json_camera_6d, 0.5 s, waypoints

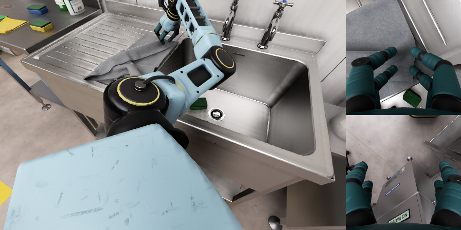R 427 302 110, 0 60 80, -34 -75 56, 112, tips 19 -66 131, 19 66 131, -19 66 131, -19 -66 131. L -39 -364 723, -30 19 93, 79 -49 36, 21, tips 19 18 131, 19 -18 131, -19 -18 131, -19 19 131. Camera 1302, 0 -59 -80
{"right": {"position": [0.427, 0.302, 0.110], "rotation": [-0.940, 0.275, -0.204, -0.342, -0.754, 0.561], "gripper": 0.112, "thumb": [0.019, -0.066, 0.131], "index": [0.019, 0.066, 0.131], "middle": [-0.019, 0.066, 0.131], "ring": [-0.019, -0.066, 0.131]}, "left": {"position": [-0.039, -0.364, 0.723], "rotation": [-0.529, -0.849, 0.004, 0.793, -0.492, 0.360], "gripper": 0.021, "thumb": [0.019, 0.018, 0.131], "index": [0.019, -0.018, 0.131], "middle": [-0.019, -0.018, 0.131], "ring": [-0.019, 0.019, 0.131]}}

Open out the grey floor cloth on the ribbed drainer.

{"right": {"position": [0.427, 0.302, 0.111], "rotation": [-0.940, 0.275, -0.204, -0.342, -0.754, 0.560], "gripper": 0.112, "thumb": [0.019, -0.066, 0.131], "index": [0.019, 0.066, 0.131], "middle": [-0.019, 0.066, 0.131], "ring": [-0.019, -0.066, 0.131]}, "left": {"position": [-0.038, -0.354, 0.735], "rotation": [-0.530, -0.848, 0.014, 0.795, -0.490, 0.358], "gripper": 0.021, "thumb": [0.019, 0.019, 0.131], "index": [0.019, -0.019, 0.131], "middle": [-0.019, -0.018, 0.131], "ring": [-0.019, 0.019, 0.131]}}
